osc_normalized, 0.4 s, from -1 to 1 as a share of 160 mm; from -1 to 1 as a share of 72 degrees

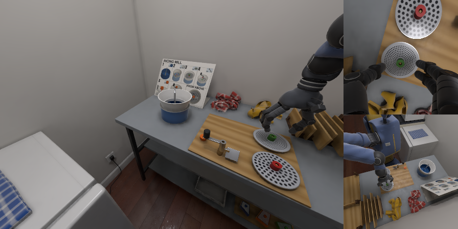R 615 -333 97, 0 0 -100, 0 100 0, 75, tips 0 -49 177, 15 48 178, -15 48 178. Base. Head 15 35. Camera 139 17 428, 79 22 -58, 26 -97 -1

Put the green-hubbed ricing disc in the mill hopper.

[0.035, -0.017, -0.153, 0.000, 0.000, 0.000, 0.26, 0.000, 0.055, 0.001, 0.000, -0.059, 0.000, 0.000, -0.059, 0.000, 0.000, 0.000, 0.000, 0.000, 0.000]
